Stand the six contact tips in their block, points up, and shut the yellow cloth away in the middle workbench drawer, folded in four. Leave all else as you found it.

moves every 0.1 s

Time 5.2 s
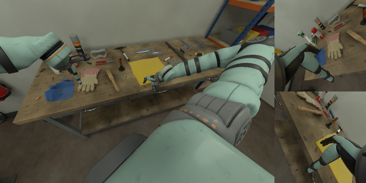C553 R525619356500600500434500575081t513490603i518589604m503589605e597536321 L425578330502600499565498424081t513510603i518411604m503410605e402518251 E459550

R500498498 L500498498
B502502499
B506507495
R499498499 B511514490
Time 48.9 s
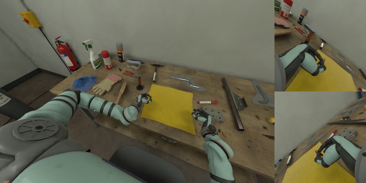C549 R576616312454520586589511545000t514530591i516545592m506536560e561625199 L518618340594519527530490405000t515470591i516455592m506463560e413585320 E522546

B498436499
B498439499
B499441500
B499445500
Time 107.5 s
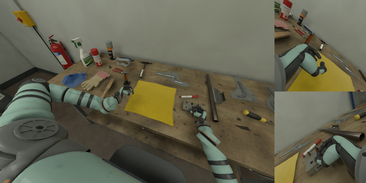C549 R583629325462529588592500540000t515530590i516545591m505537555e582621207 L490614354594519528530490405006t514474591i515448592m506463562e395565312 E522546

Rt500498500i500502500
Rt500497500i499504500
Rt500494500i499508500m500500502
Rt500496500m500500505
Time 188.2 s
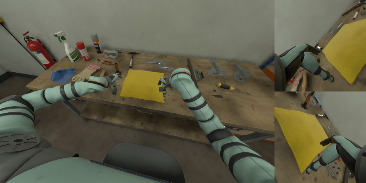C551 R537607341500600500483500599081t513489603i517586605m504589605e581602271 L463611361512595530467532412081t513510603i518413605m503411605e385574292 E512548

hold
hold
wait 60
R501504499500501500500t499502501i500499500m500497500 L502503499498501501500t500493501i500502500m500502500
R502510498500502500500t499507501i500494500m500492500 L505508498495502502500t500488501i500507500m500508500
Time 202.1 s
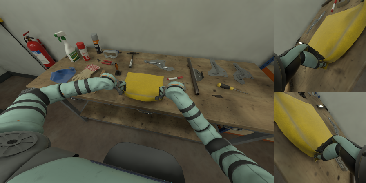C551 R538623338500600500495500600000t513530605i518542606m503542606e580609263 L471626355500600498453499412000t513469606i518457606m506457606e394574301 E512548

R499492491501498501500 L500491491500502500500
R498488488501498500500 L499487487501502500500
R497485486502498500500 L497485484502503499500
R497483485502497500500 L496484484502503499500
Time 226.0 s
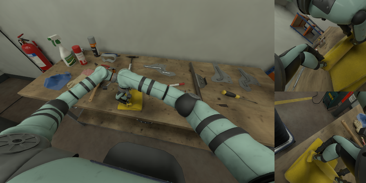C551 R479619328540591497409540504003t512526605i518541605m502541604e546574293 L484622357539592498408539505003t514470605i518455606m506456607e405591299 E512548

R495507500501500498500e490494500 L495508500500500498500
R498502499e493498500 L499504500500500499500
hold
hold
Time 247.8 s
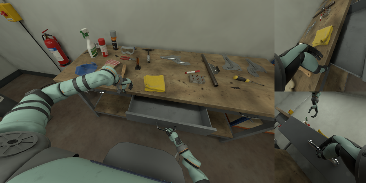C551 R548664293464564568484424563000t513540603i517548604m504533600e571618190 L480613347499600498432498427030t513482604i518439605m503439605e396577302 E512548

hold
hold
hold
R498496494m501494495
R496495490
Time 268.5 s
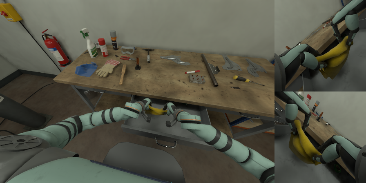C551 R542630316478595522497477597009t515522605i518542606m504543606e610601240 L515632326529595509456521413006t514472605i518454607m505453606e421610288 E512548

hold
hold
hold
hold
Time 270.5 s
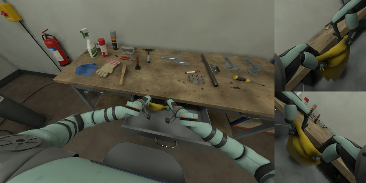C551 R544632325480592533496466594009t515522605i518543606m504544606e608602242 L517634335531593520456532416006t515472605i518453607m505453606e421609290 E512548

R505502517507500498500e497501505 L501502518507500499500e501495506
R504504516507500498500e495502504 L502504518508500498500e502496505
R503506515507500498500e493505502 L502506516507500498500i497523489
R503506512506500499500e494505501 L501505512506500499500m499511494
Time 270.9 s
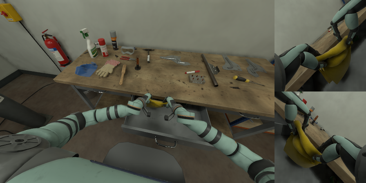C551 R546635333482589542495457590008t515523605i518543606m505544606e605604243 L518637343533590529457542420006t515471605i518453607m505453606e423608291 E512548

R503504508505500499500 L500503508
R502501503 L500500504502500500500
hold
hold
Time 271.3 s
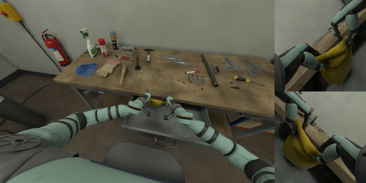C551 R546637335483588545495453588008t515523605i518543606m505544606e604605243 L519638346533589532457544421006t515472605i519453607m501453606e423608292 E512548

hold
hold
hold
hold
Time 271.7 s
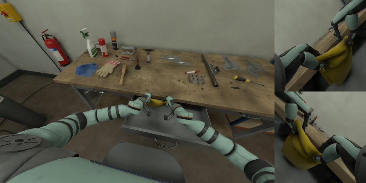C551 R546637335483588545495453588008t515523605i518543606m505544606e604605243 L519638346533589532457545421006t515472605i519453607m501453606e423608292 E512548

hold
hold
hold
hold
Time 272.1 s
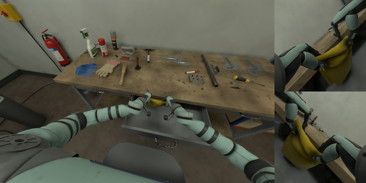C551 R546637335483588545495453588008t515523605i518543606m505544606e604605243 L519638346533589532457545421006t515472605i519453607m501453606e423608292 E512548

hold
hold
hold
R501501499 L499502499
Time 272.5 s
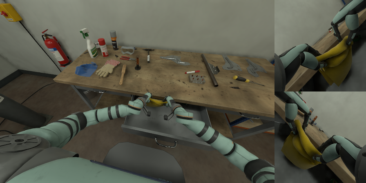C551 R546637335483588545495453588008t515523605i518543606m505544606e604605243 L519638346533589532457545421006t515472605i519453607m501453606e423608292 E512548

R501504498499500500500 L498505499500499500500
R500506496498500500500 L498507498498499500500
R500508495497500500500 L497509496497500501500
R500509495496500501500 L497510495496500501500
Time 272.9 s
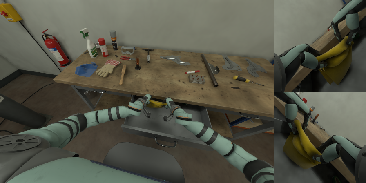C551 R546641334482589542495457590008t515523605i518543606m505544606e603605243 L518642344533590529457542420006t515472605i519453607m501453606e424609290 E512548

R499509494496500501500 L497510494496500501500
R499508493495500500500 L497509494495500501500
R500508492495500500500 L498508493494500501500
R500508492495500501500 L497508493494500502500
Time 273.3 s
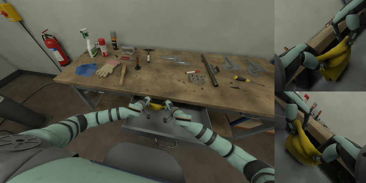C551 R546645331481592535496463593008t515523605i518543606m505544606e603606243 L518647341532592522457534417006t515472605i519454607m502454605e424610289 E512548

R500508492494500501500 L496508493495500502500
R499508492494500501500 L496507492495500502500
R499507492494500501500 L496507492494500501500e498498503
R499505493495500501500 L497505494495500501500
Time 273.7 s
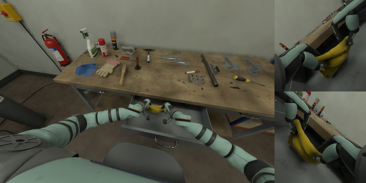C551 R545649327479594527497471596008t515523605i518543606m505544606e604605243 L517651338530594514456527414006t515472605i519454607m502454605e423610289 E512548

R500503495497500500500 L498503497497500501500
hold
R501499498499500500500
hold
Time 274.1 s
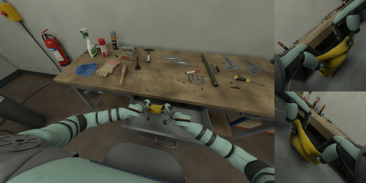C551 R545650326478594525497473596008t515523605i518543606m505543606e604605243 L517652337530595512456525414006t515472605i519454607m502454605e423609290 E512548

hold
R500500497498500500500 L498501497498500501500
R500503494496500500500 L497505494496500501500
R499506492494500501500e503495504 L497508492494500502500
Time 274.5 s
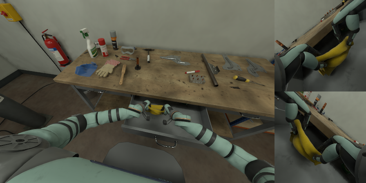C551 R544651325478595521497477597008t515523605i518543606m505543606e604605243 L517654335529595508456521413006t515472605i519454607m502454605e423610289 E512548

R499508490493500501500e504495505 L497510490493500502500
R500509489492500501500 L496511489493500502500
R499508489492500502500 L496511490493500502500
R499508489492500501500 L496510490492500502500
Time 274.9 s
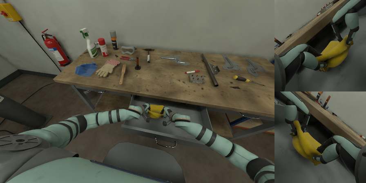C551 R543655320475596511498488599008t514523605i518542606m505543606e605604244 L515659330526596498455510411005t515472605i519454606m502454605e423610289 E512548

R499510489492500501500 L496510490492500502500
R499510489493500501500 L495510490493500502500
R500509489494500501500 L495511489493500502500
R500508489494500501500 L495511488494500502500
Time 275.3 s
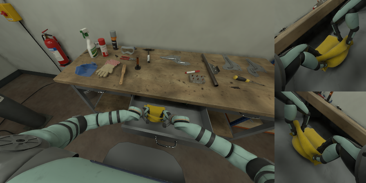C551 R542660316473596501498498600007t514523605i518542606m505543606e605604244 L514664325524596488455500411005t515472605i519454606m502455605e423611288 E512548

R500508489494500501500 L495510489495500501500m502509496
R500507490 L495507491496500501500
R500504493498500500500 L496504494
R501501496 L497502497499500501500
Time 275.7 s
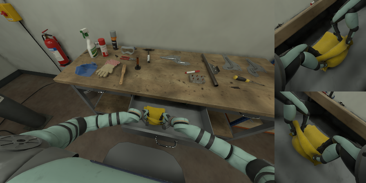C551 R542663312472596497498503600007t514523605i518542606m505543605e605604243 L513667321523596483455495411005t515472605i519455606m502455605e423611287 E512548

hold
R502499499
R502499499
hold
R502500499 L497500500501500500500
R501501499502500499500 L497501500502500500500
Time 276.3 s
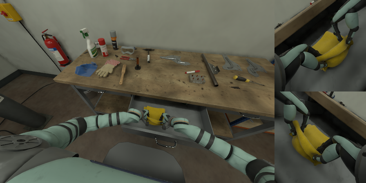C551 R542664312472596497498503600007t514523605i518542606m505543605e605604243 L513668321524596483455495411005t515472605i519455606m502455605e423612286 E512548

R501502499503500499500 L498501500503500500500
R502502499503500499500 L498502500503500500500
R502503499503500499500 L497502500503500500500e498499499
R501504498503500499500 L498502500504500500500
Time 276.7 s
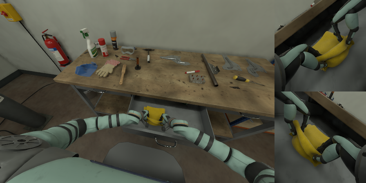C551 R542665312473596501498498600007t514523605i518542606m505543605e604606241 L513668321524596488455500411005t515472605i519455606m502455605e423612285 E512548

R501503498502500499500
L497501501501500500500
hold
hold
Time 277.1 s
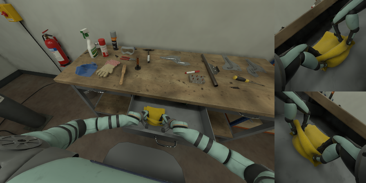C551 R541666312473596503498496600007t514523605i518542606m505543605e603607240 L513669322525596490455502411005t515472605i519455606m502455605e423613285 E512548

R502501498 L497500499
R502501496t501526491i498485493m499495497 L497500496t501475490i497516493m501505497
R502500494t499508497i500504499m499509500 L496500496t499494497i498498499m501492500
R502500493t498491500i500520501m499518500 L495500496t498513499i499482500m501480500
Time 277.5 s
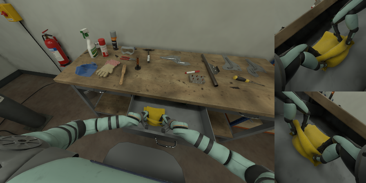C551 R541666311473596503498496600009t514524605i518545606m504546606e603607238 L513669320525596490455502411007t514472605i517452607m503452605e422613284 E512548

R502501493t498486500i500522500m500520500 L495501495499500501500t498518499i500479499
R502500494t498483500i499522498m500520500 L497500495t498520499i500480497m501481499
R501500494t499486499i499517496m500518499 L498499495t499511500i500485497m501486500
R501500495499500500500t500493499i499512496m500514498 L498499496t500504500i500490497m500489499
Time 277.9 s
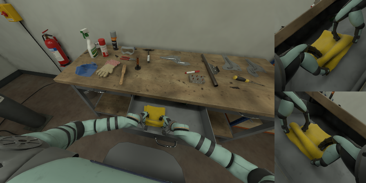C551 R542666308474596503498496600048t512509604i518570605m504568605e604607236 L512669319524596489455501411048t513491604i518430604m504431604e421613283 E512548

R500500497t500501500i499507498m500509499 Li500499500
Ri500499501 Lt500499500i500504501m500497500
Ri500494502m500501501 L500499499t500499500i500505502m500500501
Ri501493502m499500501 Lm500501501
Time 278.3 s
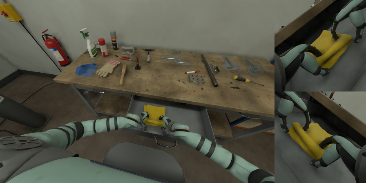C551 R542666308474596502498497600053t512509604i517574604m504575603e604607236 L511669318524596489455501411051t513491604i518429605m504425604e420614282 E512548

Ri501494502m499498502 Lm499502501
Ri501495501m499497502 Lm499503501
Ri500496501m500497502 Li500501500m499504501
Rm500496501 Lm500504500
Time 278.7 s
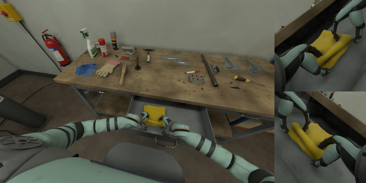C551 R542666308474596503498497600048t512510604i518568606m503573606e604607236 L511669318524596489455501411048t513490604i518431605m503428606e420614282 E512548

Ri500497500m500496501 L500498499m500504500
Rm500496500 L499495500500501500500m500504500
Ri500499499m500496500 L499492501500503500500
Rm500496500 L500488501500505500500m500503500
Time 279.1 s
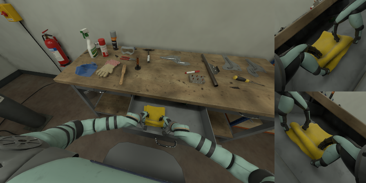C551 R542666308474596503498497600046t512510604i518566605m504570606e604607236 L511667318524596489452501412046t513490604i518431605m503432605e420613283 E512548

L501484501500505499500m500501500
Ri499501500 L500483502500505499500m500499500
L499484503500506500500
Ri499502500 L499488502500505500500
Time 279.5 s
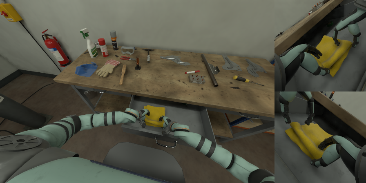C551 R542666308474596503498497600046t512510604i517567605m504569606e604607236 L512660320523596487445502416046t513490604i518431605m503432605e418609288 E512548

Ri500502500 L500491501500503500500
Rm499497499 L501495500
Ri500502500
L500498500
Ri501502500m500499500
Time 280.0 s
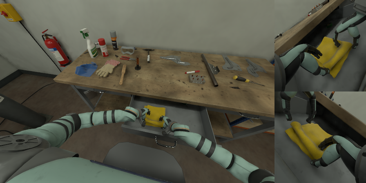C551 R542666308474596503498497600046t512510604i517569605m503567605e604607236 L512659320523596486444502417046t513490604i518431605m503432605e417607290 E512548

Lt500497500i500503500m500503500
L500501501499501501500t500495500m500502500e502496507
L500502502497501503500t501486498i500509499m500505499
Rm500500501 L501504503496502505500t500496500i500502500m500502500
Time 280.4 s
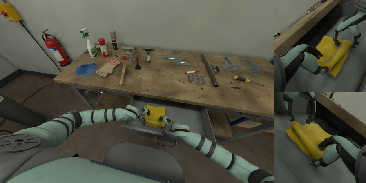C551 R542666308474596503498497600046t512510604i518569605m503568605e604607236 L512660321520597483443497418033t513482604i518437605m503435605e418606292 E512548

Ri500500501 L502505503495503505500t500502500i500499500m501500500
L500507503495502505500m500499500
L499507501494501504500m500499500
L498507498493501503500
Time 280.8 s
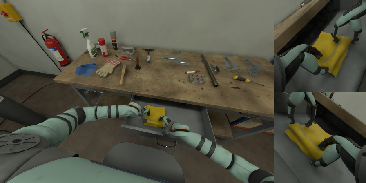C551 R542666308474596503498497600046t512510604i518569606m503568605e604607236 L512664321513596474441486420039t513486604i518434605m504435605e422604297 E512548

Rm500501500 L498506495493501502500
Ri500500499 L498504492493500502500
L498503489492500502500
L498501489492500502500
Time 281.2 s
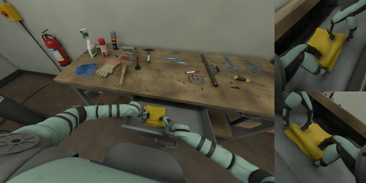C551 R542666307474596503498497600046t512510604i518569605m504568605e604607236 L511666317509592463441475423040t513487604i518434605m504434605e423603298 E512548

L498500489494500501500
L497500489494500501500
Ri499500500m500501501 L497500489494500501500
L497500490495500501500
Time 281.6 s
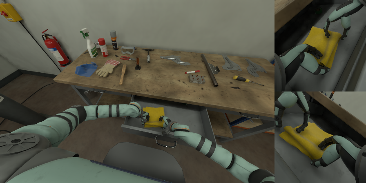C551 R542666307474596503498497600046t512510604i518569605m504568605e604607236 L510666312508589455442468425040t513487604i518434605m504434605e423603298 E512548

Rm499502501 L497500490496500501500
L498500492497500501500
L498500494497500501500
hold
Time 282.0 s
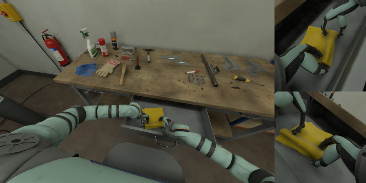C551 R542666307474596503498497600046t512510604i517568605m503569605e604607236 L509667309507587451442463427040t513487604i518434605m504434605e422603298 E512548

hold
Ri501500501 L500499499
L500496499m499502500
L499487500501500500500
L497478502503500499500
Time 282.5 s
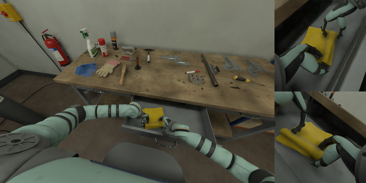C551 R542666307474596503498497600046t512510604i518568606m503569605e604607236 L509664309507587452442464427040t513487604i518434605m503435605e422602299 E512548

L494471505506501498500
L492467508508501498500m501499500
Ri500501499m500502500 L490467510510501497500
R500500499 L488468510511502497500
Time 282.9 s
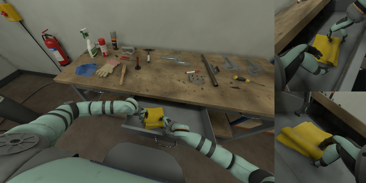C551 R542666307474596503498497600046t512510604i518568606m503569605e604607236 L506651313510592462440475424040t513487604i518434605m504435605e415597300 E512548

L487469510512502498500
L487471509512503499500
Rm500501501 L486473508511503500500
L484474509511503501500
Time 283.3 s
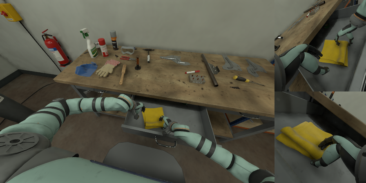C551 R542666307474596502498497600047t512510604i518569605m504569605e604607236 L500638319510597480437491423040t513487604i518434605m504434605e407591301 E512548

L483474510512504501500e483481503
L485477509511504501500
L489483506507503501500
Ri500500501 L493488504505502501500
